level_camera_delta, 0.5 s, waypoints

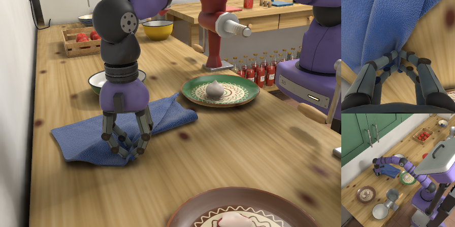R -96 347 536, 0 100 0, 100 0 -8, 1, tips 19 -8 147, 18 9 148, -18 10 148, -18 -8 146. Camera 1211, -2 46 89, 100 4 0

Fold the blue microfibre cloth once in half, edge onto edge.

R462420528485537497499t500518491i500472485m500473485r500524488
